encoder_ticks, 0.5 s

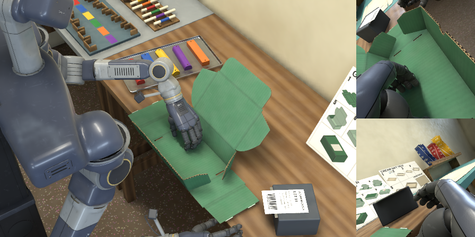R joints -13 -34 3 84 47 61 28, 360 -295 18, 99 5 -14, 11 -87 48, 71, tips 15 4 125, 21 90 126, 4 90 125, -13 91 122, -28 92 108. L joints 40 45 -80 88 72 -70 -50, 431 39 17, 0 0 -100, -4 100 0, 57, tips 15 -10 125, 21 -81 125, 4 -84 125, -12 -85 122, -27 -87 109. Torso joints 594. Base. Camera -173 -942 1259, 37 61 -70, 84 -55 -3
1901,1663,2087,3006,2579,2740,2372,71,15,4,125,21,90,126,4,90,125,-13,91,122,-28,92,108,2504,2560,1138,3051,2863,1247,1481,57,15,-10,125,21,-81,125,4,-84,125,-12,-85,122,-27,-87,109,594,0,0,2048

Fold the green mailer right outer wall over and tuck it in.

1993,1611,2029,3177,2707,2612,2275,72,15,4,125,21,90,126,4,90,125,-13,92,122,-28,92,108,2510,2548,1132,3038,2863,1255,1462,58,15,-10,125,21,-83,125,4,-84,125,-12,-84,122,-28,-86,109,593,0,0,2048
